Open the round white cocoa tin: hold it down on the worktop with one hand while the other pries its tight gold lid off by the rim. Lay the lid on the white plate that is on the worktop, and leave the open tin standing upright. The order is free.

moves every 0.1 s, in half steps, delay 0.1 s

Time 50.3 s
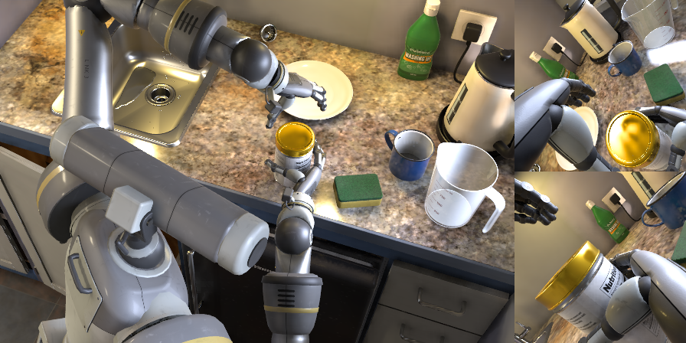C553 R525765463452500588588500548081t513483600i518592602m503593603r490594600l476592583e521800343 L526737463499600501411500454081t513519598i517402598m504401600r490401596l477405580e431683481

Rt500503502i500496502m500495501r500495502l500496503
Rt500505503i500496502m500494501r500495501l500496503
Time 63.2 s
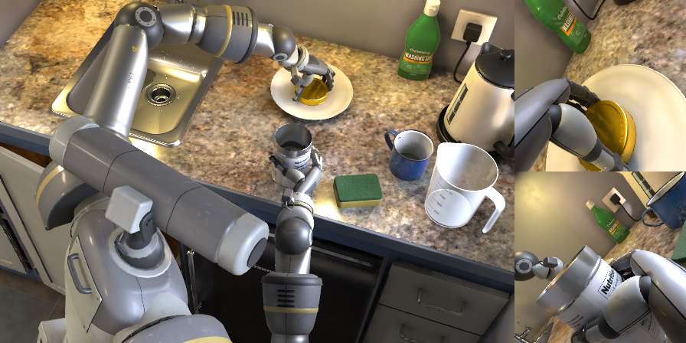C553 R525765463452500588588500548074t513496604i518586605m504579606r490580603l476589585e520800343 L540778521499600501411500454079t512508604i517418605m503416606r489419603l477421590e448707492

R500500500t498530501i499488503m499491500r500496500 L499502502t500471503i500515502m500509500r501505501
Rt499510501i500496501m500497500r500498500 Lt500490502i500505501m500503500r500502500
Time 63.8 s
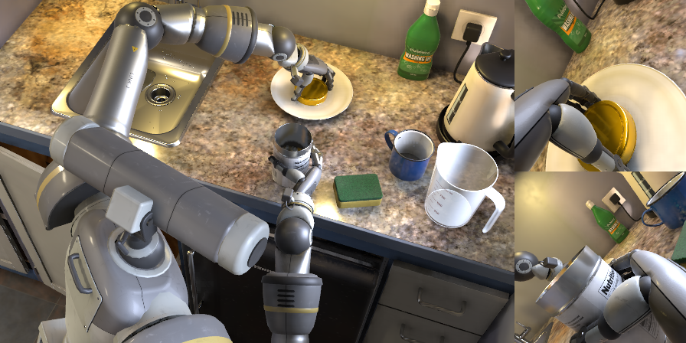C553 R525765463452500588588500548078t513493604i518587605m504581606r490581603l476589584e521800343 L540779522499600501411500454081t512511603i517416605m503414605r489418603l477421590e448707492

Rt500499500i500503499m500503500r500503500l500503498 Lt500502498i500498500m500497500r500497500l500496498
Rt500496499i500508496m500510499r500507499l500505496 Lt500507496i500492497m500491497r500491499l500494497
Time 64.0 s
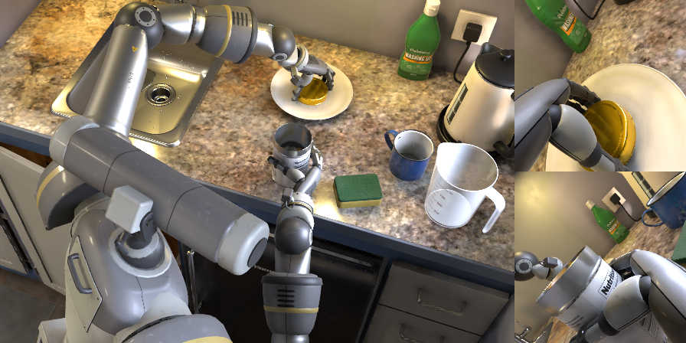C553 R525765463452500588588500548081t513490604i518588605m504582606r490582603l476591584e521800343 L540779522499600500411500454081t512511602i517415605m503414605r489417603l477421590e448707492

Rt500493497i500513493m499516496r500513497l500507494 Lt498510495i500488494m500489495r500486496l500489494
Rt499488493i500515490m499515494r500513496l499509492 Lt499507497r501488495l499485491
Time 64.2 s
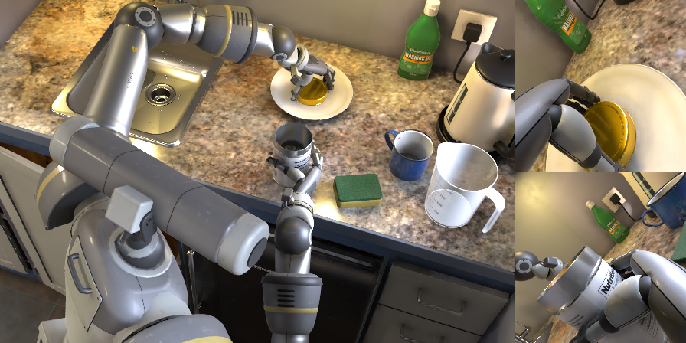C553 R525764463452500588588500548081t513489603i518591603m504587606r490586602l476593582e521800343 L540779522499600500411500454081t512514600i517411604m503409604r489412602l478419589e448707492

Rt500488493i500513491m499511493r500510495l498510490 Lt501503499
Ri500508493m500507494r500509494 Ll499493495
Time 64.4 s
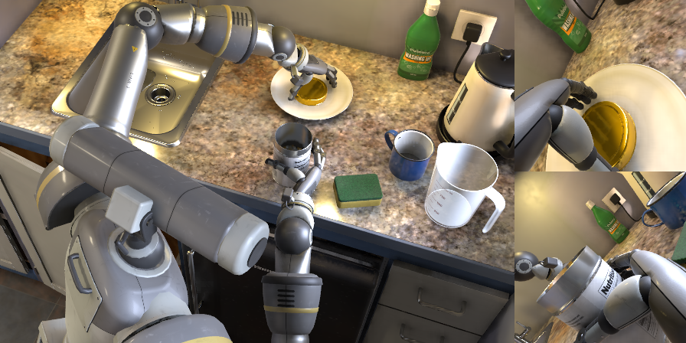C553 R525764463452500588588500548081t512481599i518601599m503597602r490595600l476598578e521800343 L540779522499600500411500454081t511520598i517404600m503403601r489404599l477410584e448707492

Rt499496497i500503497r500507495 Lt503499501l499497498
Rt500499499i500499500m500503498l499502498
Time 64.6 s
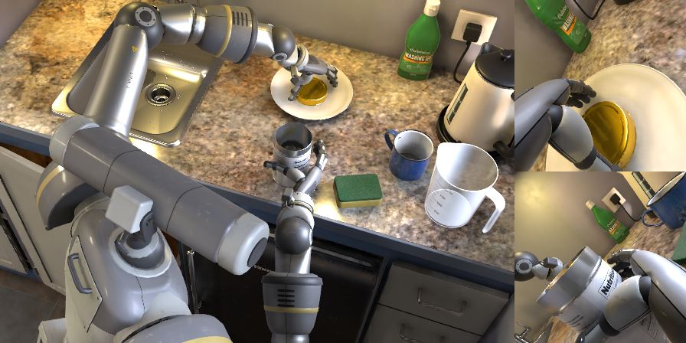C553 R525764463452500588588500548081t512476597i518605594m503601598r490600596l475603572e521800343 L540779522499600500411500454081t513519599i517403599m503402601r490402598l477406581e448707492

Lt500499500l500499499
R501500498i500497502l500499501 L501496498
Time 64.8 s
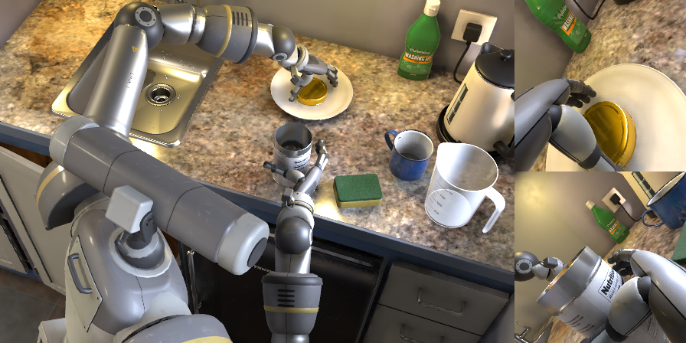C553 R525764463452500588588500548081t512476596i518605594m503603597r490603594l474604571e521800343 L540779522499600500411500454081t514519599i517403599m503402601r490402598l476405580e448707492

R503498493 L499488497
R508496488l501498502 L498478499
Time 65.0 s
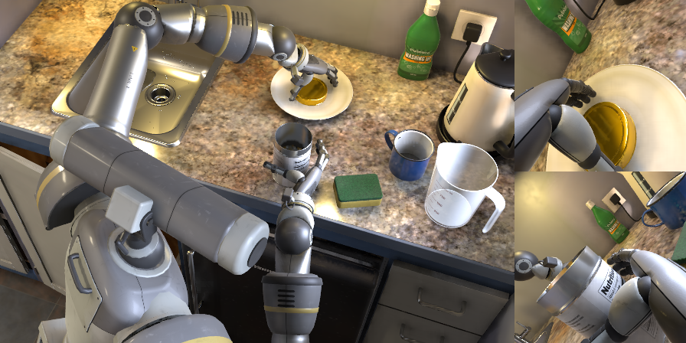C553 R526764462452500588588500548081t512476596i518603595m503603597r490603594l474604572e521800343 L540778521499600500411499454081t513518599i517403599m503402601r490402598l477406582e448707492

R508494482l501498502 L497470501l499498498
R510492478l501498503 L498464499
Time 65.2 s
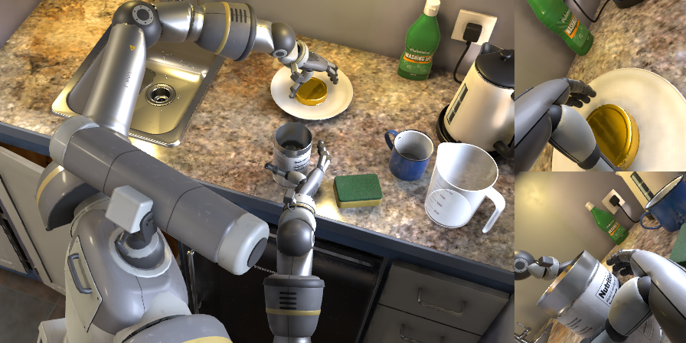C553 R527764461452500588588500548081t512476596i518602596m503603597r490603594l475603573e521800342 L540775521499600500411500454081t513518599i517403599m503402601r490402598l477407582e447706492

R511490474 L496456498
R512488473l501498502 L492452499
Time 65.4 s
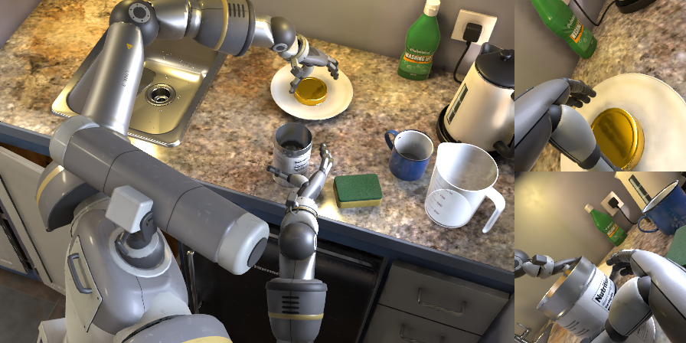C553 R528763458452500588588500548081t513476596i518602596m503603597r490603594l475601574e523799339 L540771521499600500411500454081t513518599i517403599m503402601r490402598l477407582e446705491

R513486471 L488450497
R515484467e506498476 L487450494
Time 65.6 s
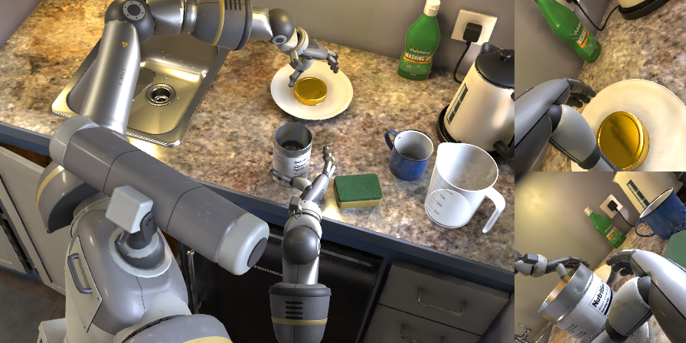C553 R529761455452500588588500548081t513476596i518602596m503603597r490603594l476600576e524799337 L539765521499600500411500454081t513518599i517403599m503402601r490402598l477407582e444703491

R515484465e497504477 L486448492
R514484464 L480450491
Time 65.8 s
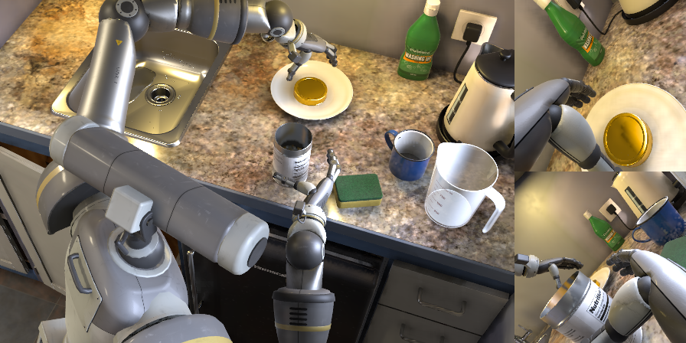C553 R531759451452500588588500548081t512476596i518602596m503603597r490603594l476600576e525799334 L537759520499600500411500454081t513518599i517403599m503402601r490402598l477407582e442701491

R512484464 L475454491
R511484465 L472456490
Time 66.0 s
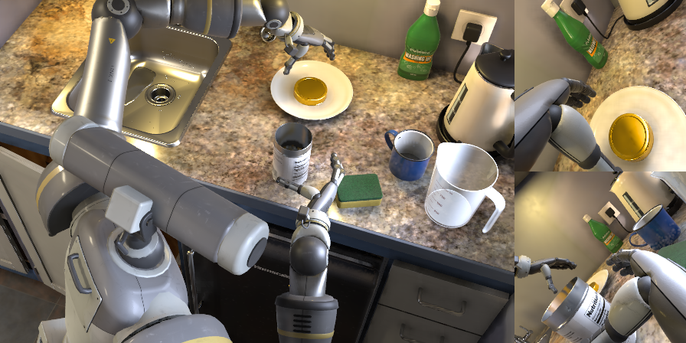C553 R532758447452500588588500548081t512476596i518602596m503603597r490603594l476600576e525799331 L535754519499600501411500454081t513518599i517403599m503402601r490402598l477407582e439700490

R508484467 L469458486
R508486468 L465466485
